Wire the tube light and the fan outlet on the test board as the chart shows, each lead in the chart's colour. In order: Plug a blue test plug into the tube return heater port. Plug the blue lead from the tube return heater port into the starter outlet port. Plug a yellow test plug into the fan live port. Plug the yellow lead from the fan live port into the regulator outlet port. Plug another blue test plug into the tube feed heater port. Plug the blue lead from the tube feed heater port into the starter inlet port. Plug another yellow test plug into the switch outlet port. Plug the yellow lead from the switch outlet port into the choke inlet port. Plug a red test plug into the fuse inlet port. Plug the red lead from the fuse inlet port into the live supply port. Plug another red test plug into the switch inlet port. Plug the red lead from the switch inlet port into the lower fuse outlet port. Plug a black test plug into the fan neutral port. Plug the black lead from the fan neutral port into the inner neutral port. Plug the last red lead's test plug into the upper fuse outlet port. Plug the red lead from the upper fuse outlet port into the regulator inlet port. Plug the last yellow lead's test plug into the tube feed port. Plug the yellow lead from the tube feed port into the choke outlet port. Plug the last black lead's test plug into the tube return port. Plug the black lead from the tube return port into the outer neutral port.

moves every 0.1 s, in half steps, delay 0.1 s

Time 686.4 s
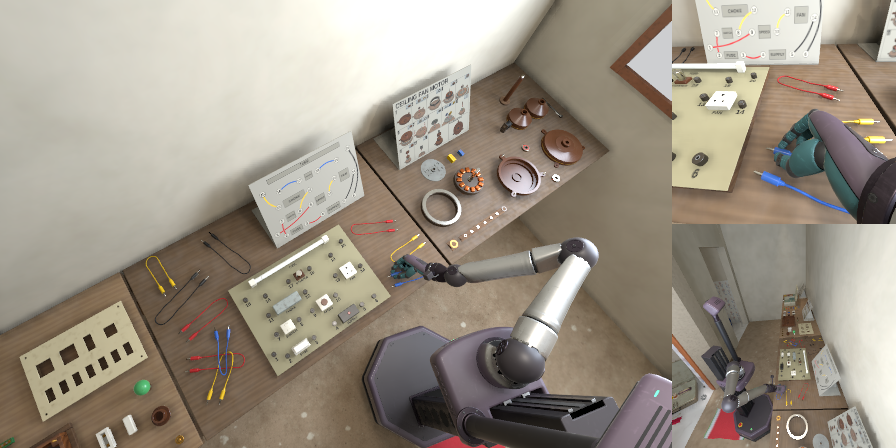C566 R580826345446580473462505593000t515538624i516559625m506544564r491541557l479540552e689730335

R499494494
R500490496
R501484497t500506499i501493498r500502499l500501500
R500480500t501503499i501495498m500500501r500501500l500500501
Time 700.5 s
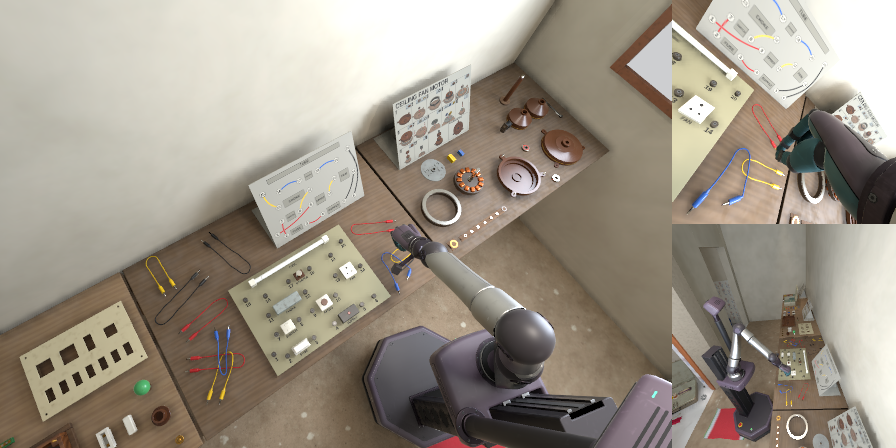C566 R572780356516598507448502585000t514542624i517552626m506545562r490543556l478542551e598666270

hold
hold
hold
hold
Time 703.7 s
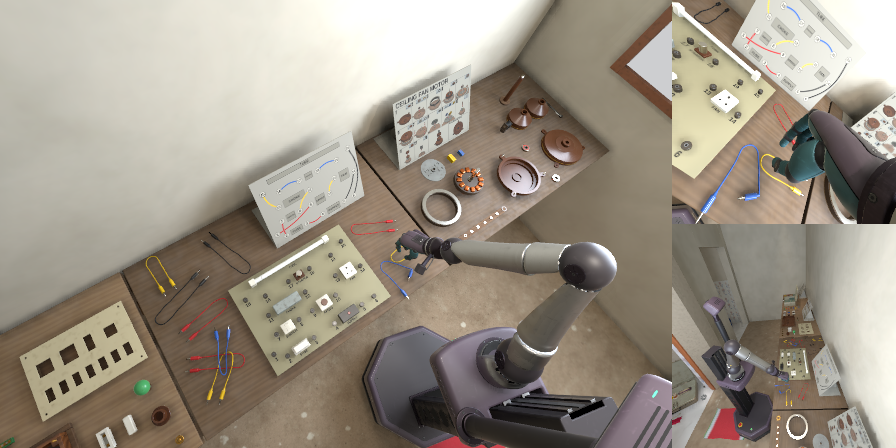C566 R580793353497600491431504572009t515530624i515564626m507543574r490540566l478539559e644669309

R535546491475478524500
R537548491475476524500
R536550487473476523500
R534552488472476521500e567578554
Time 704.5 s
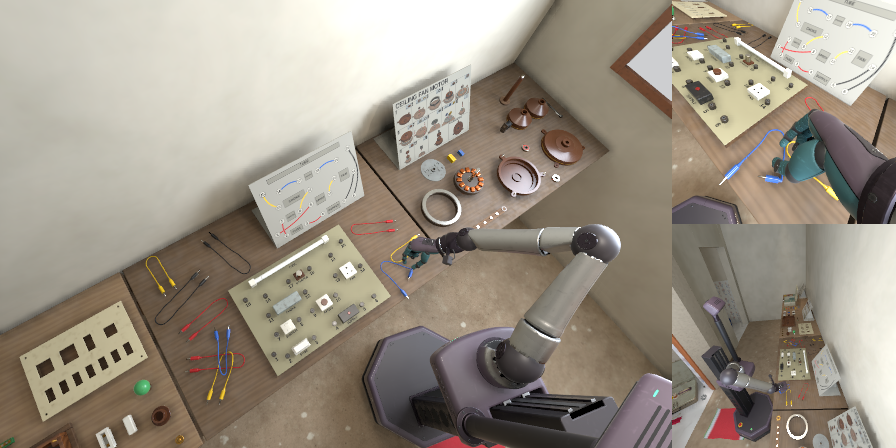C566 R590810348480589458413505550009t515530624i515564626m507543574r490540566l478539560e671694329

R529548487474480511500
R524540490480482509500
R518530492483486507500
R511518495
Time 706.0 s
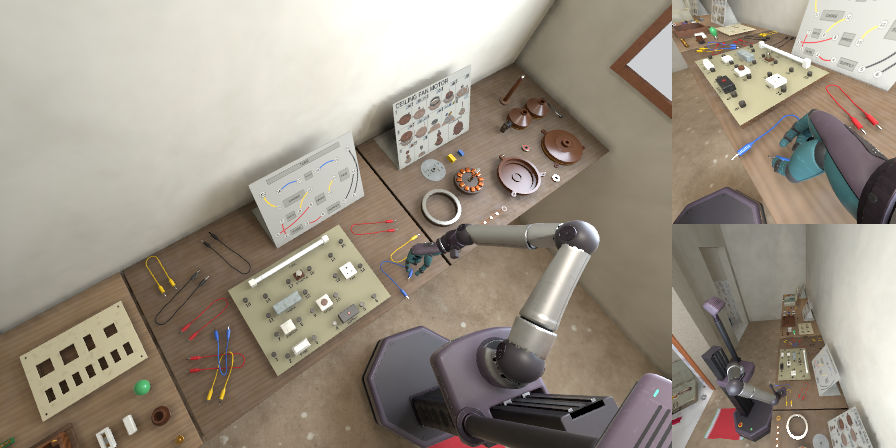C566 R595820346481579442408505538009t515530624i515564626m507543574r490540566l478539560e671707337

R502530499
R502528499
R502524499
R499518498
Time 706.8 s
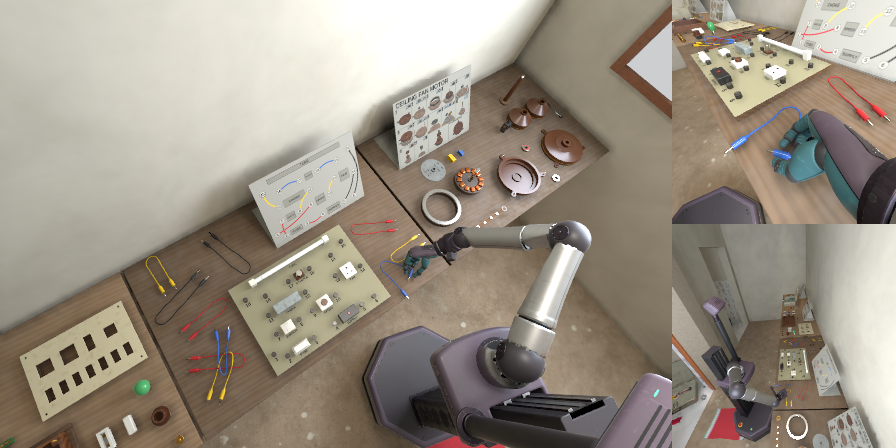C566 R595826346481579442408505538009t515530624i515564625m507543574r490540566l478539560e672713339

Rt500505500i501495500
hold
hold
Rt500504500i500494500
Rt500504500i500495500
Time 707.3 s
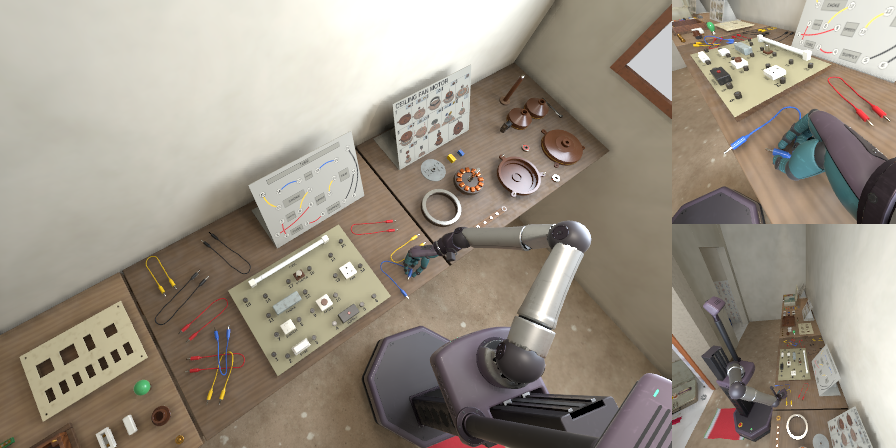C566 R595826346480579442408505538002t515534624i516560626m507543574r490540566l478539560e672713339

Rt500504500i500494500
Rt500503499i500495498
Rt500508497i501490496m500500498r500500498l501500498
Rt501514495i502485494m500500497r500500497
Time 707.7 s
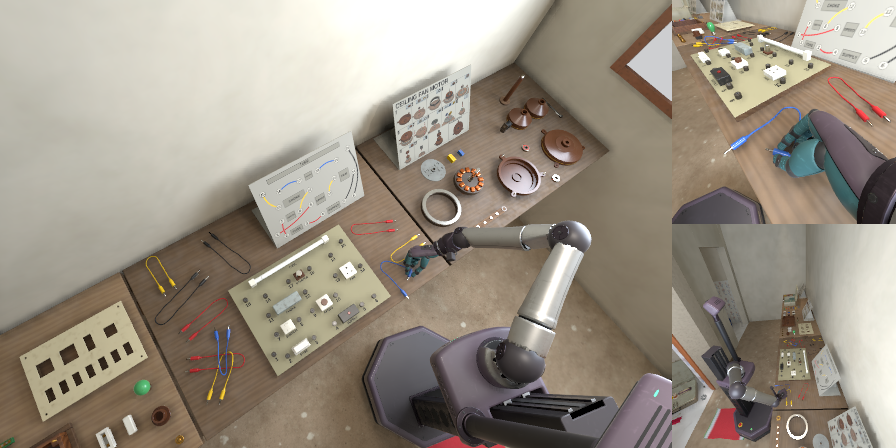C566 R595826346480579442408505538000t515535625i516557626m506543574r490540566l478539559e672713339

Rt501514495m500500497l501501497
Rt501515495m500500497r500500497
Rm500500497r500500497l501500498
Ri503486494m500500497l500500498
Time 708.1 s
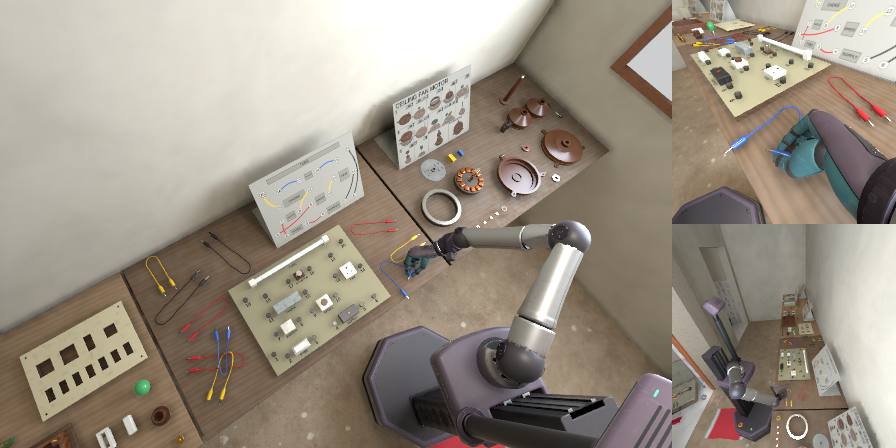C566 R595826346481579442408505538000t515536624i516556626m507543570r490540562l479540556e672713339

Rm500500497r500500497l500500498
hold
R502498499m500500497r500501497l500501498
R502494499
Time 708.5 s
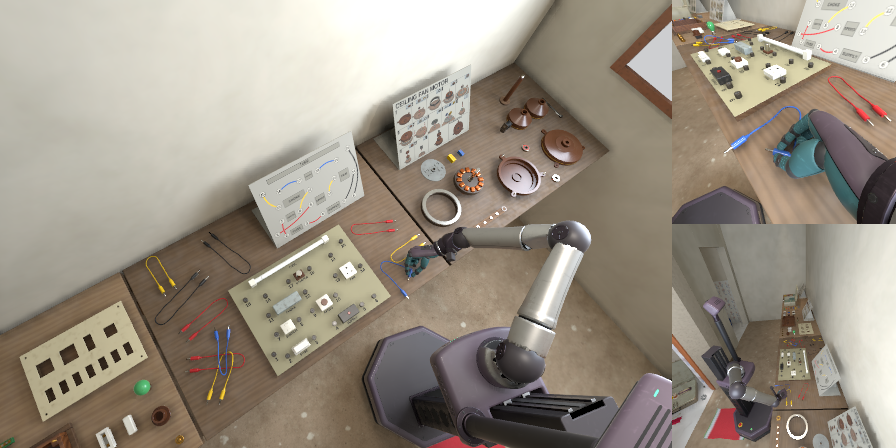C566 R595826346481579442408505538000t516536624i517556625m507543567r490540560l479540554e672713339

R501492497i501486495m500500497r500501497l500501498
R501488497t501512496i500490496m500501498r500501498l500501498
R501488497i500492497
R502488499t500506498i501492497m500501499r500501499
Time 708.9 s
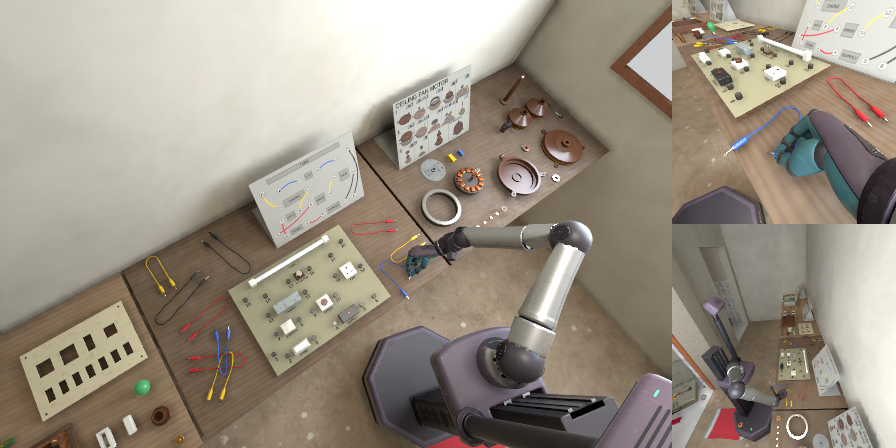C566 R595825346481579442408505538000t515542623i517552624m507544563r490542557l478542551e672711339

Rt500502499i500496499r500501499
Ri500498500r500501500
Rt500500502i500500502m500499511r500498510l501497509
Ri500499501
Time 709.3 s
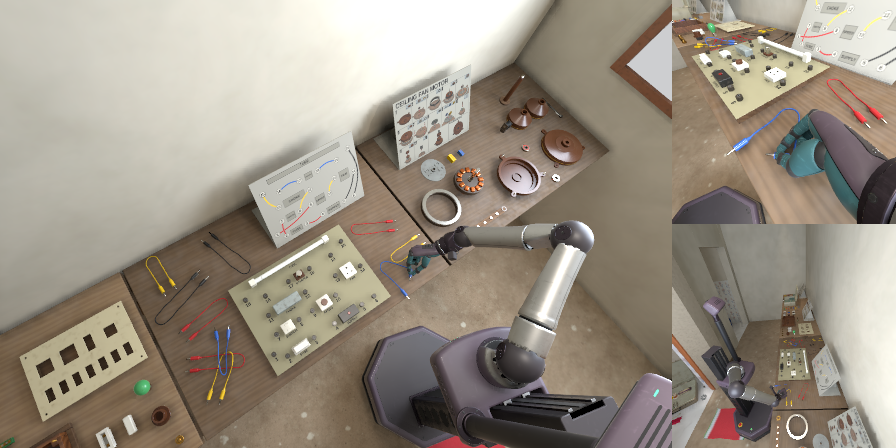C566 R595824346481579442408505538000t515540623i517552625m507544565r490542558l478541552e672711339

hold
Rt500502499i500497499l500500502
Rt501507497i501492497m500500499r500500499l500501499
Rt501509497i502491497m500500497r500500497l501500497
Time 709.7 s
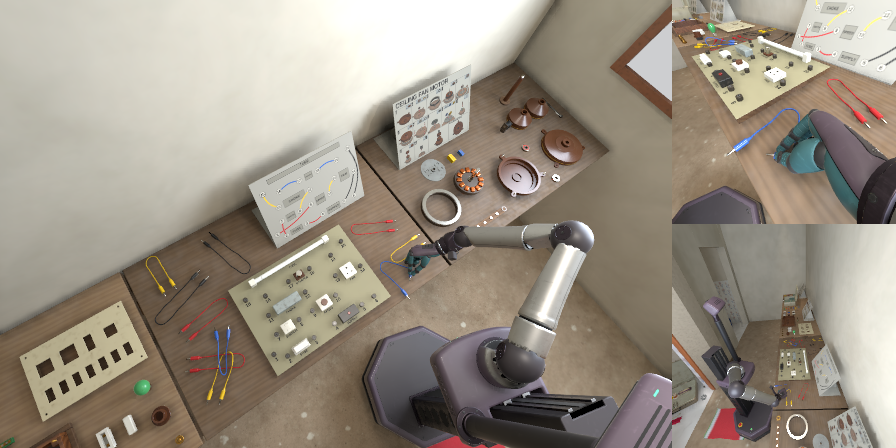C566 R595824346481579442408505538000t515540624i517551625m507544574r490540566l479539560e672711339

Rt501512496i502488496l501500497
Rt502515494i503485494m500500497r500500497l501500497
Rt502514495m500500497r500500497l500500497
Rm500500497r500500497
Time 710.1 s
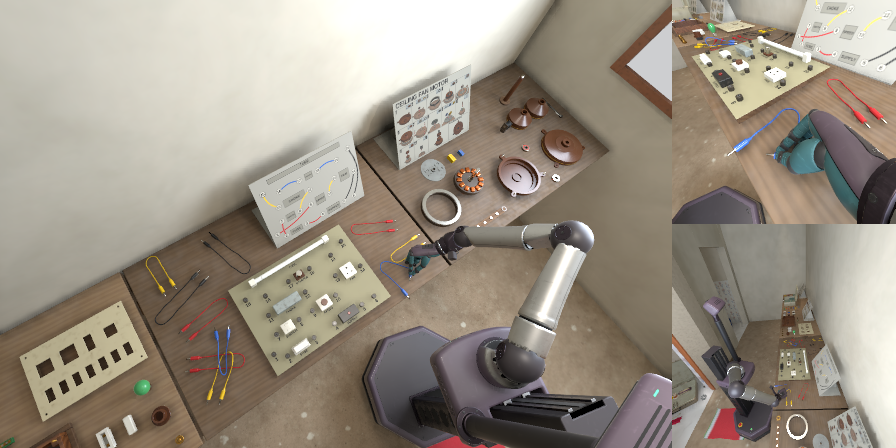C566 R595824346481579442408505538000t514541624i517550625m507544570r490540562l480539556e672711339

Rt502515495m500500497r500500497l500500498
Rm500500497r500500497l500501498
Rm500500497l500501498
Rm500500497r500501498l500501498
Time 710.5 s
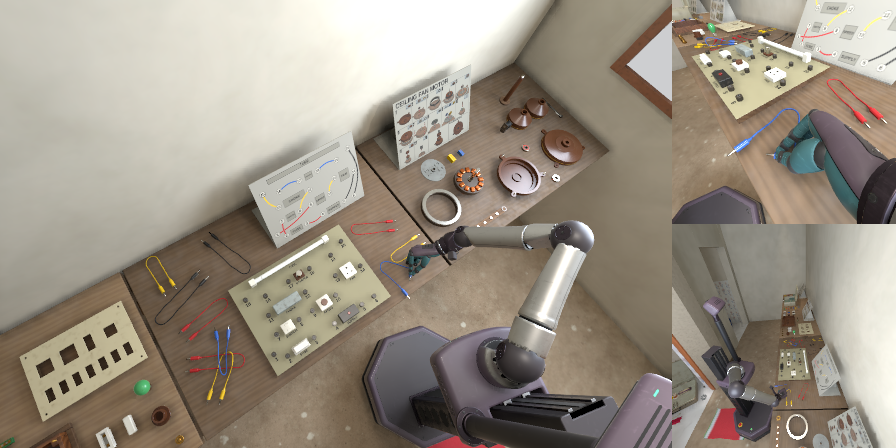C566 R595824346481579442408505538000t514541624i517550625m507544566r490540559l479540553e672711339

Rm500500497
Rm500501498r500501499l500501499
hold
Rt502512496i501491497
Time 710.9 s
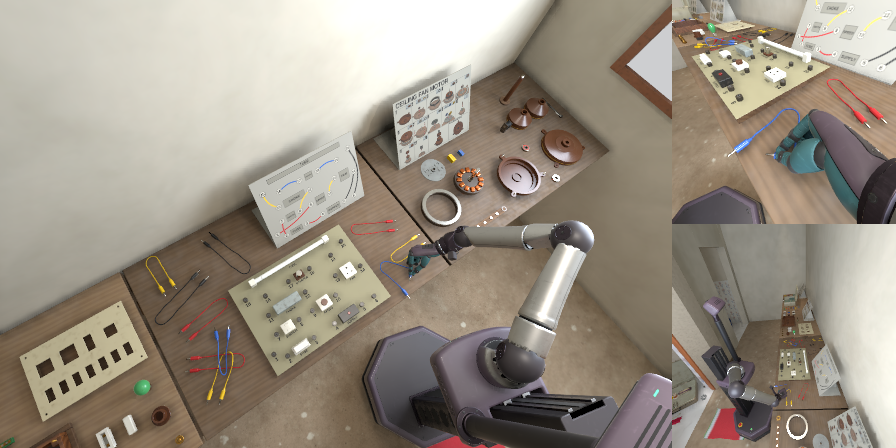C566 R595824346481579442408505538000t514541624i517550625m507544563r490541557l479541552e672711339

Rt501497501i499509502m500500502
Rt500476503i497528504m500499505r500500502l500500501
Rt499460502i498548500m500499509r500499504l500500503
Rt501453498i498546496m500499508r500499507l501498507
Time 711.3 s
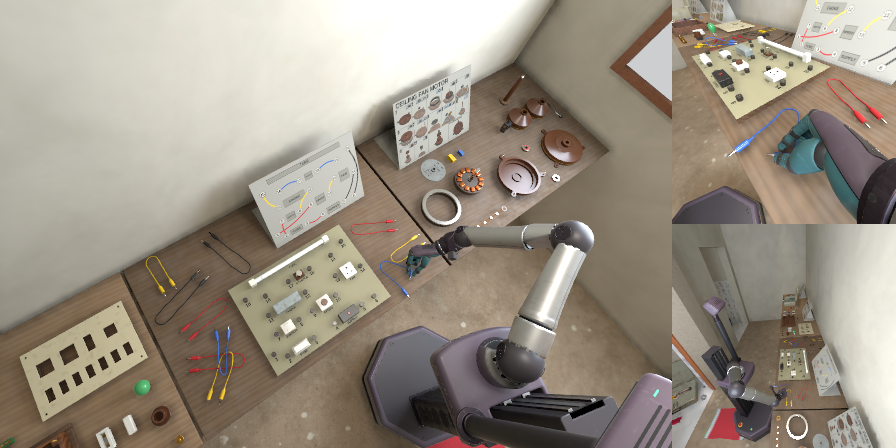C566 R595824346481579442408505538022t514522627i514576629m507544568r491541559l478541553e672711339

Ri500530495l500498506
Rt501481496i501512497m499500503l500500503
Rr500500502l500500502
hold
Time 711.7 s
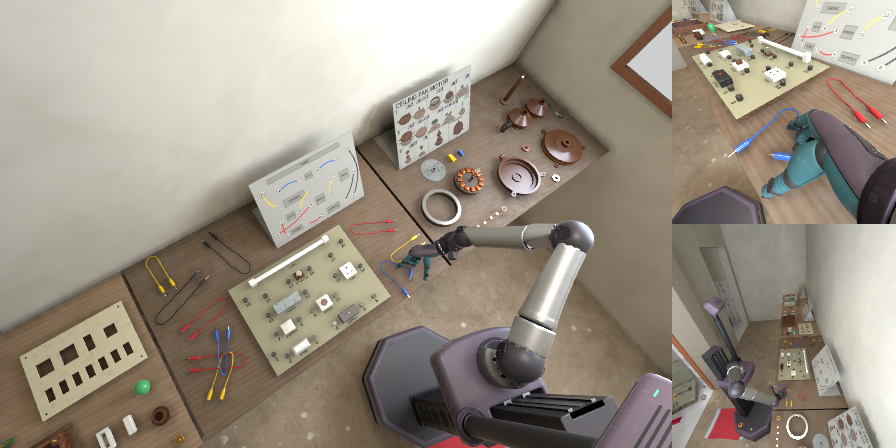C566 R595824346481579442408505538070t515489623i515605624m506543574r491540565l479540558e672711339

hold
hold
hold
hold
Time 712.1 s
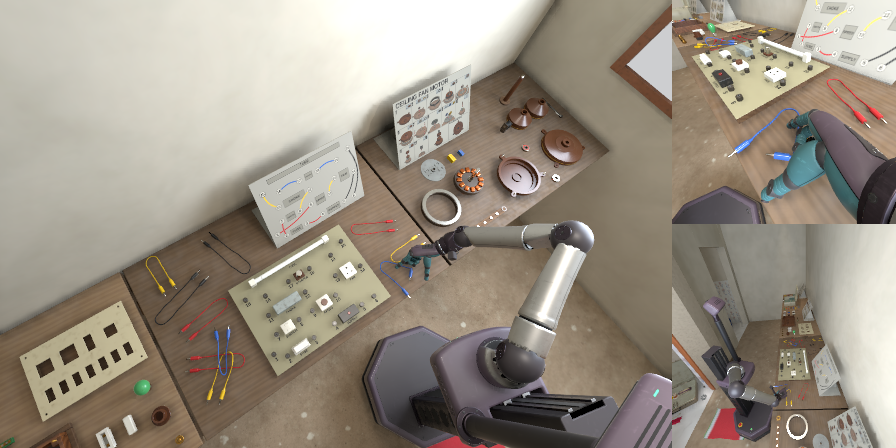C566 R595824346481579442408505538072t515488623i515605624m506543574r491540565l479539559e672711339

hold
hold
hold
hold
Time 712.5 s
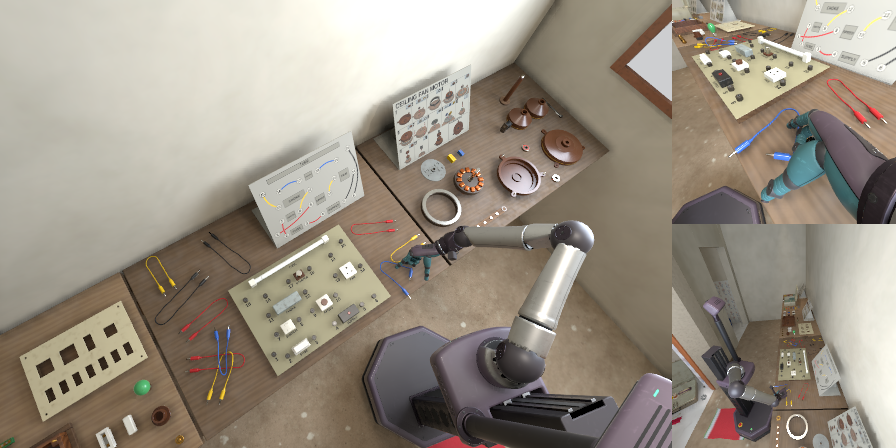C566 R595824346481579442408505538072t515488623i515605624m506543574r491540565l479539559e672711339

hold
hold
hold
hold
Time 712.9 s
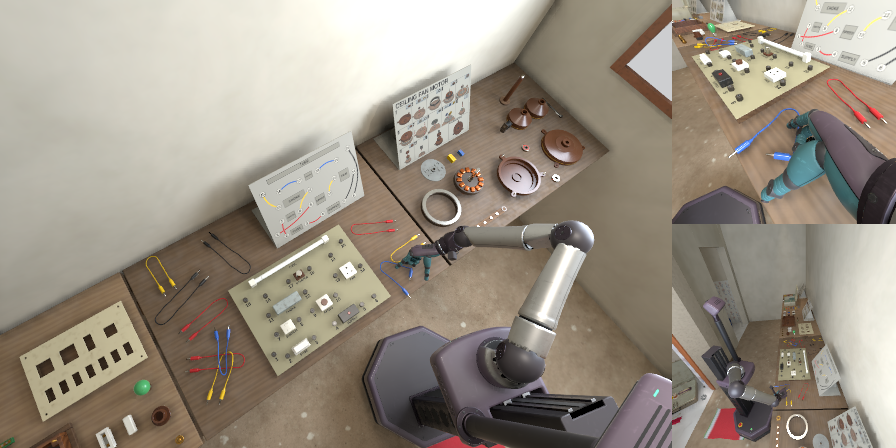C566 R595824346481579442408505538072t515488623i515605624m506543574r491540565l479539559e672711339

hold
hold
hold
hold
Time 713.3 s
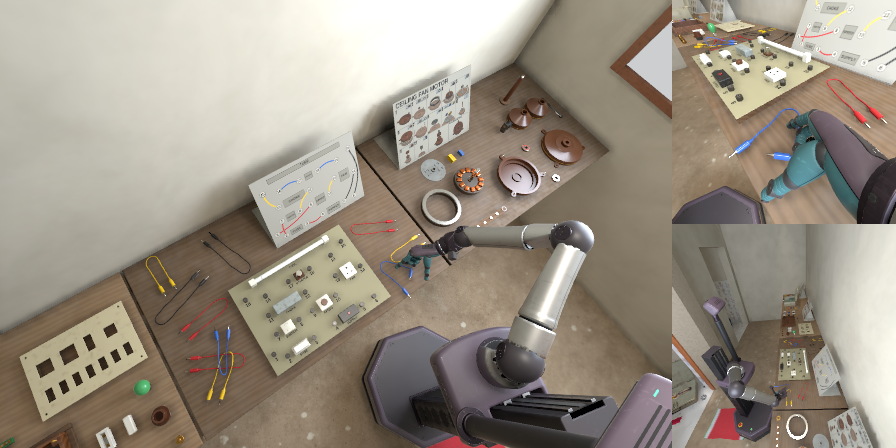C566 R595824346481579442408505538072t515488623i515605624m506543574r491540565l479539559e672711339

hold
hold
hold
hold
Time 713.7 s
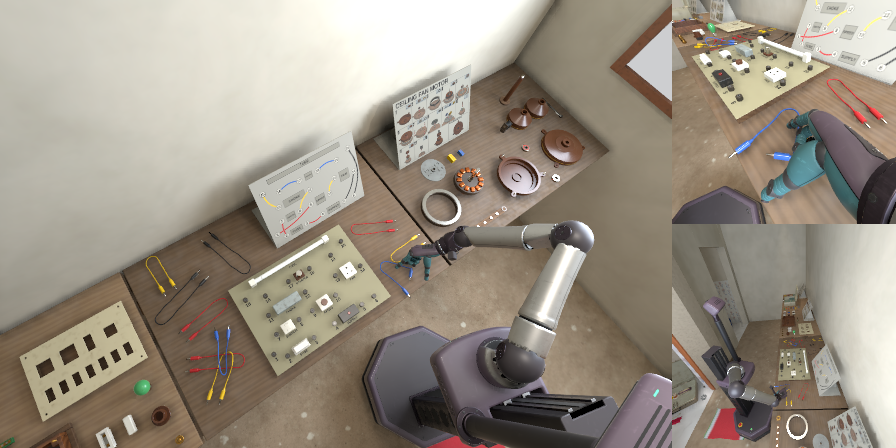C566 R595824346481579442408505538072t515488623i515605624m506543574r491540565l479539559e672711339

hold
hold
hold
hold
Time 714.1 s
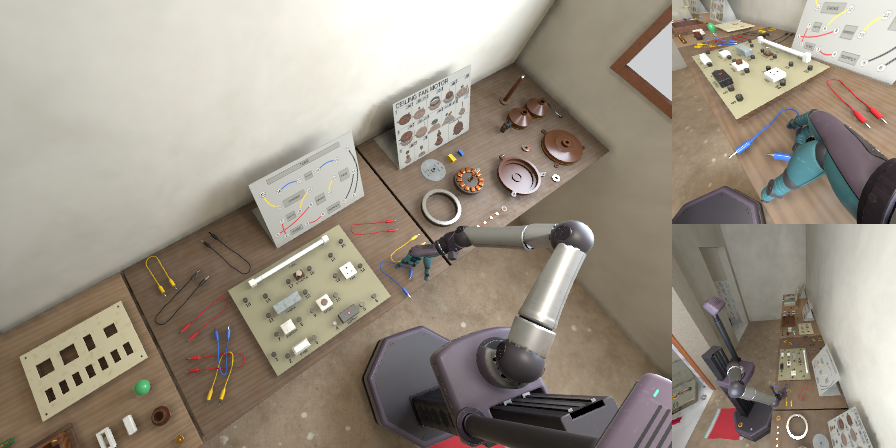C566 R595824346481579442408505538072t515488623i515605624m506543574r491540565l479539559e672711339

hold
hold
hold
hold
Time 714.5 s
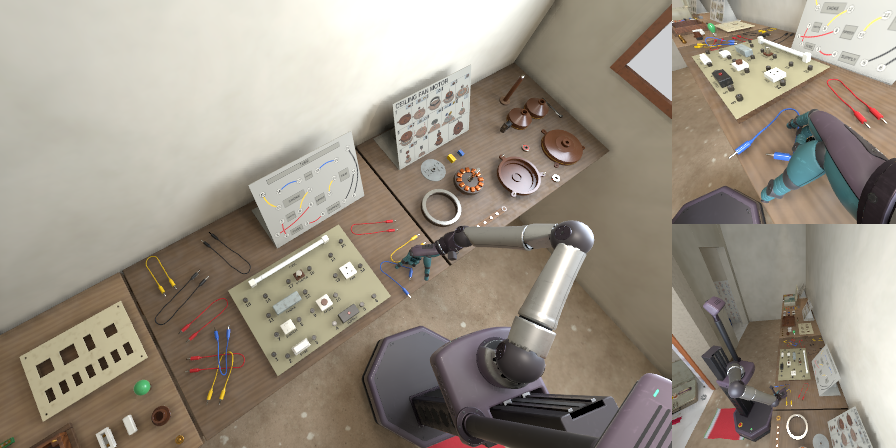C566 R595824346481579442408505538072t515488623i515605624m506543574r491540565l479539559e672711339

hold
hold
hold
hold
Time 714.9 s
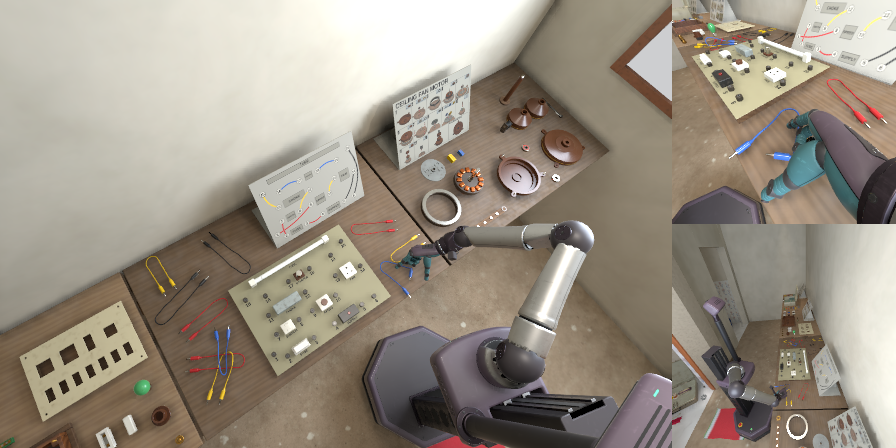C566 R595824346481579442408505538072t515488623i515605624m506543574r491540565l479539559e672711339

hold
hold
hold
hold
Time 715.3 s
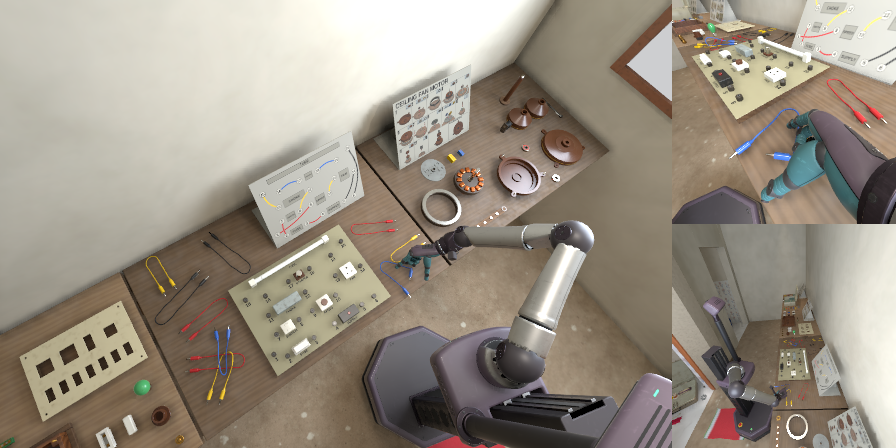C566 R595824346481579442408505538072t515488623i515605624m506543574r491540565l479539559e672711339

hold
hold
hold
hold
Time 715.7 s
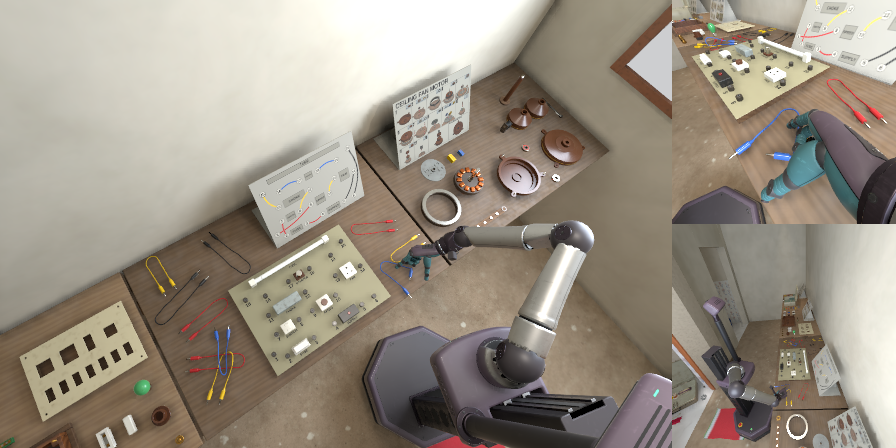C566 R595824346481579442408505538072t515488623i515605624m506543574r491540565l479539559e672711339

hold
hold
hold
hold
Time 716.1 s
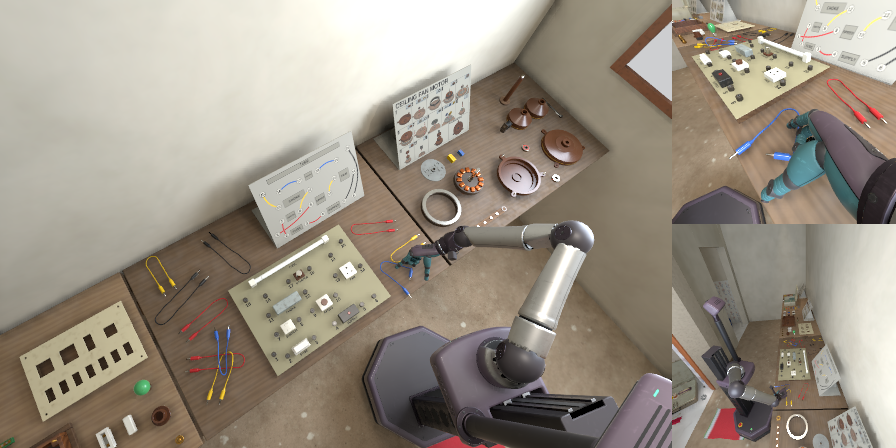C566 R595824346481579442408505538072t515488623i515605624m506543574r491540565l479539559e672711339

hold
Rt500502501i500498501
Rt501512502i500489502
Ri500489501
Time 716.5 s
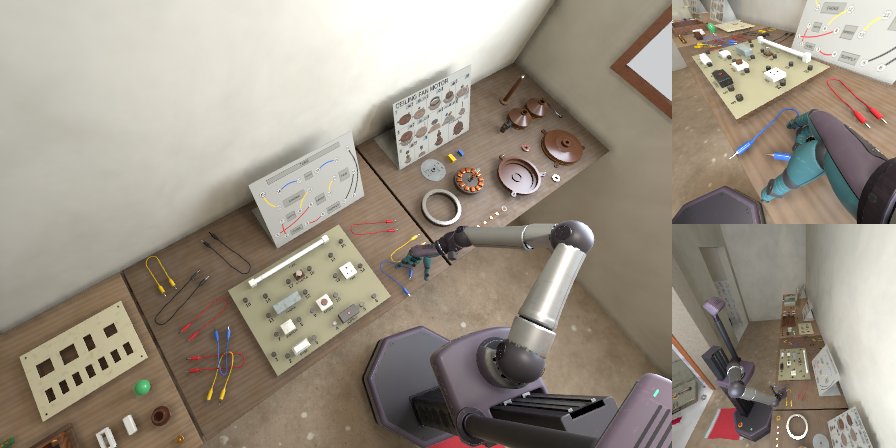C566 R595824346481579442408505538070t515488623i515604624m506543574r491540565l479539559e672711339

Rt500513501i500489500
Rt500508500
Ri500491490
Rt500501497i501488482
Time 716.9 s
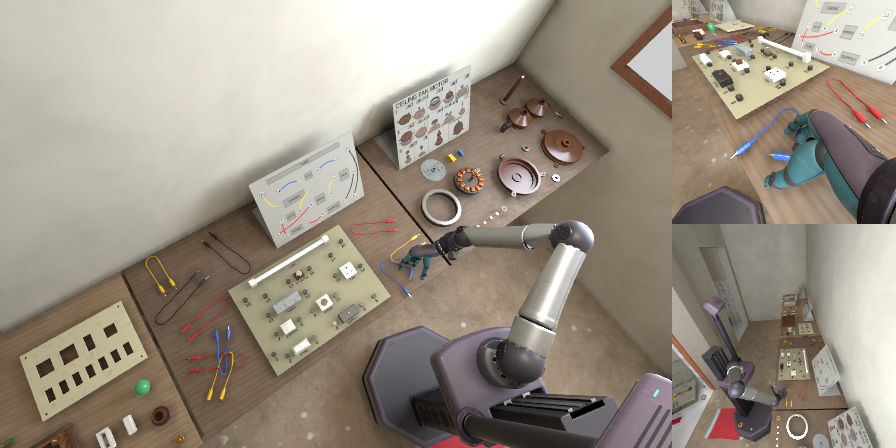C566 R595824346481579442408505538047t515504625i515588624m506543574r491540565l479539559e672711339

Rt500505493i501489483
Rt500510486i501491491
Rt501510484i501490498
Rt501510488i501489500
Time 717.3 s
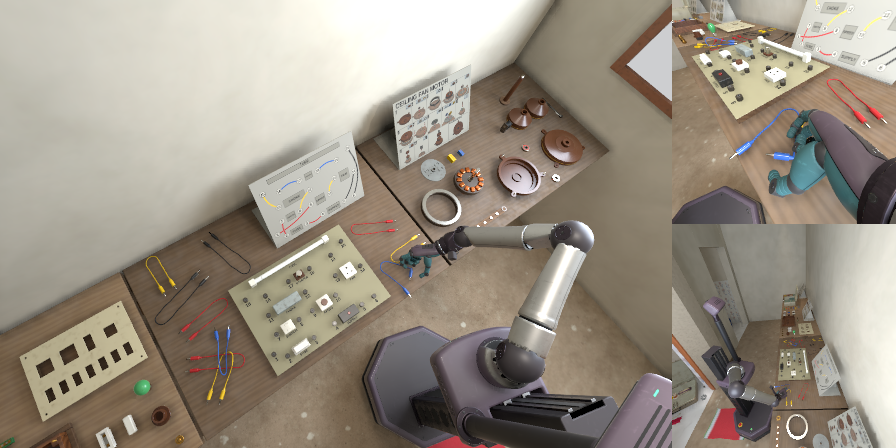C566 R595824346481579442408505538030t516514613i516573608m506543574r491540565l479539559e672711339

Rt501510494i501495500
Rt501510498i501496500
Ri500499500
Rt499499499i500496499m500500499l500500499
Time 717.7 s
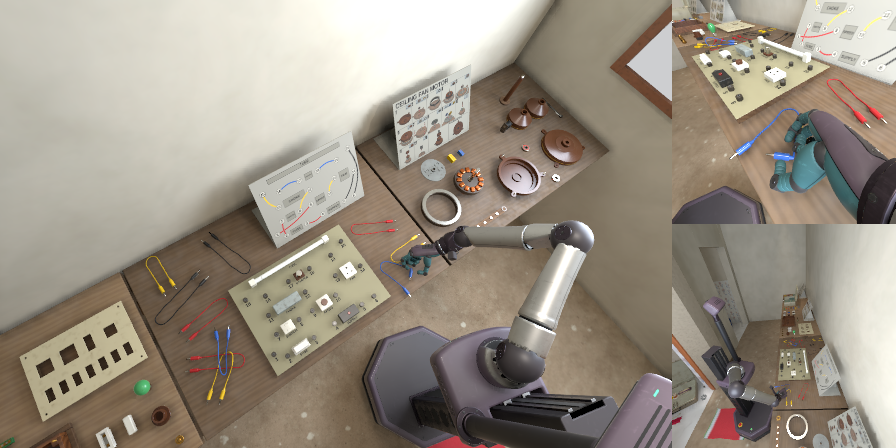C566 R595824346481579442408505538015t517525607i518567608m506543574r491540565l479539559e672711339

Rt500501500i500499500m501500500l500500501
Rt500502500i500499500
Rl500500501
Rt500500499i500499500
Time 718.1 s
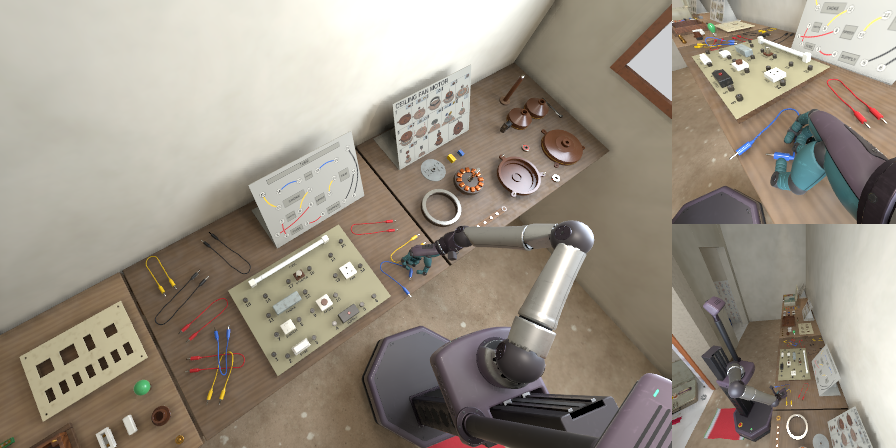C566 R595824346481579442408505538013t517526607i517565608m507543574r491540565l479539560e672711339

Rt501503499i501496499m500500499l500500499
Rt501500500i500499500m499500500
Rt500503500i500497499m499500499
Rt500501500i499502500m500500501
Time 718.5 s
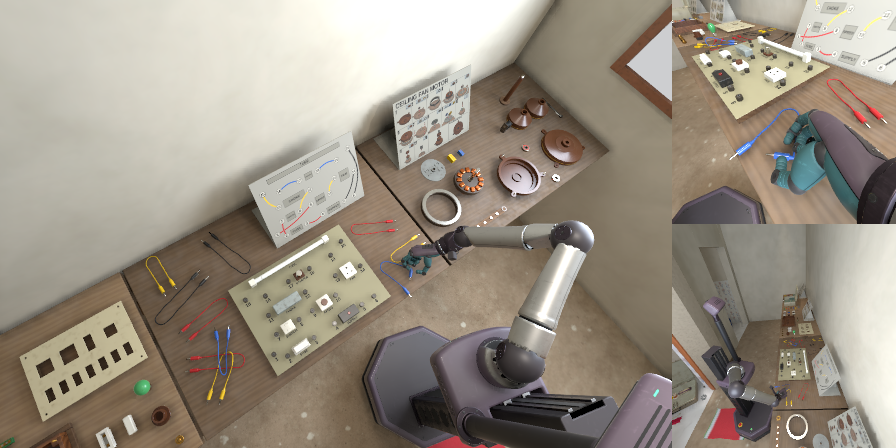C566 R595824346481579442408505538011t518528606i518563607m506543573r491540565l479539559e672711339

Rt500501500
hold
hold
hold
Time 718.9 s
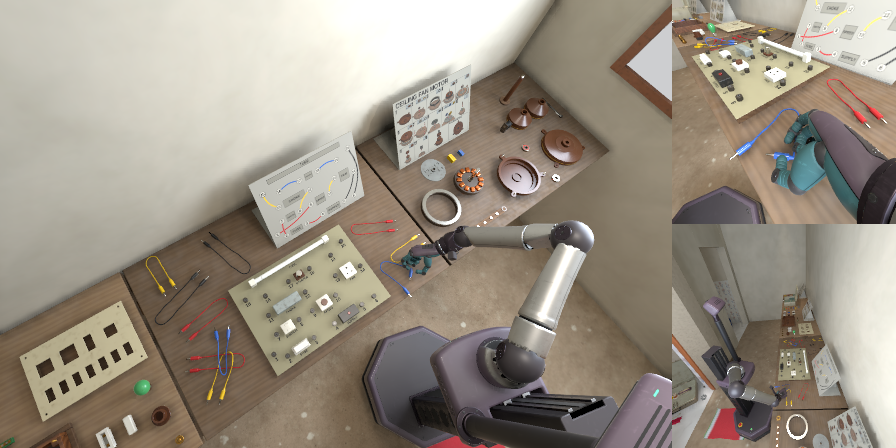C566 R595824346481579442408505538010t518529606i518565607m507543574r491540565l479539559e672711339

R499500498504498500500
R498500496506494499500
R499500494513488499500
R499502494517484499500
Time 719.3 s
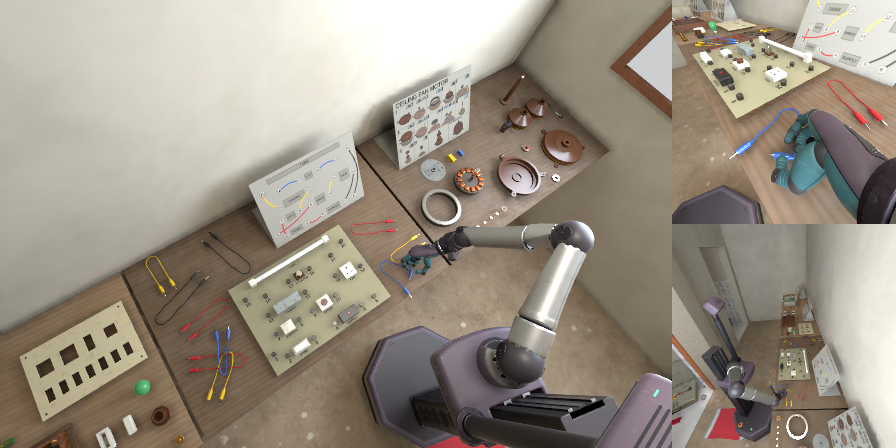C566 R595824346483581444407504535010t518529606i518565607m507543574r491540565l479539559e671710338

R499504494519482498500
R498506494519482498500
R498510494517484499500
R499514494517486499500
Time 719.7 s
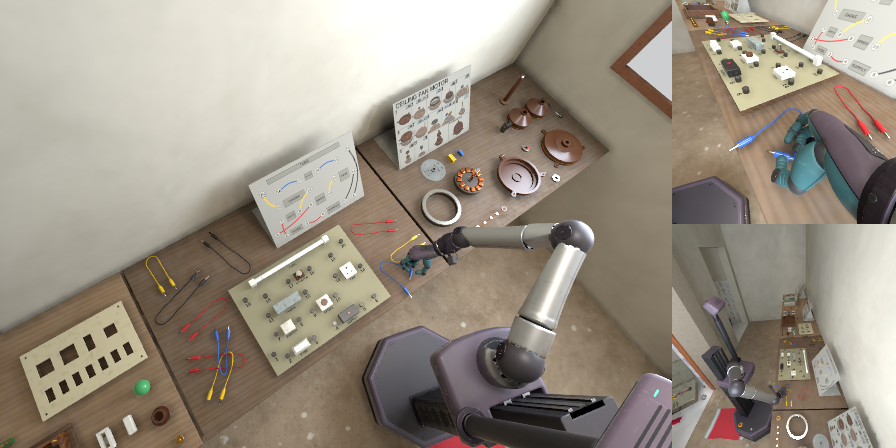C566 R595825346488587452403502526010t518529606i518565607m507543574r491540565l479539559e670709338

R500518496
R500520496507496501500
R502518499503498501500
R502516499
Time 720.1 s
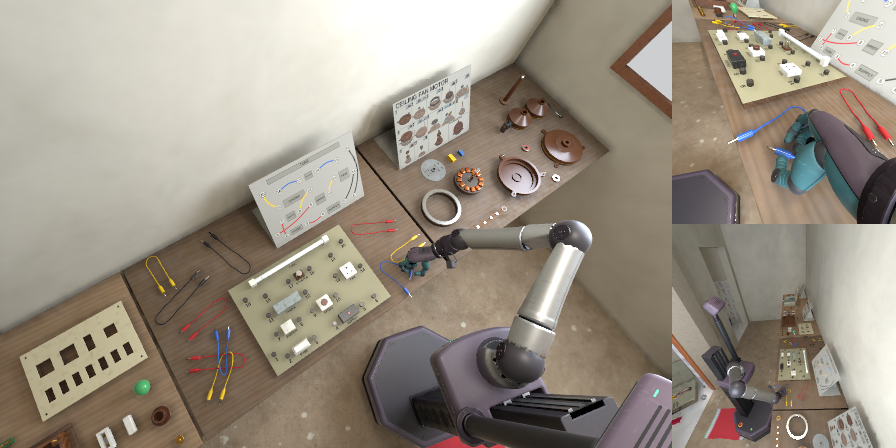C566 R595829345490589456403500522010t518529606i518565607m507543574r491540565l479539559e671712339

R502510499
R501508497
hold
hold
